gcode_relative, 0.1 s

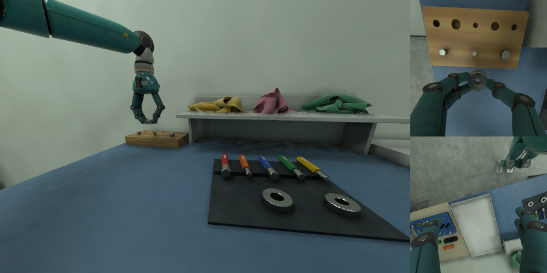R 332 -464 1255, 0 0 -100, 0 100 0, 126, tips 0 -75 146, 12 74 147, -12 74 147. L 554 420 958, -1 0 -100, 19 -98 0, 26, tips 0 21 145, 12 -23 147, -12 -20 146. Base. Head 24 14. Camera 188 38 1017, 88 40 -25, 41 -91 0

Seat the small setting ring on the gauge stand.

T2 G91 G1 X8.6 Y4.6 Z0.7 A0.0 B0.0 C0.2 S10.8
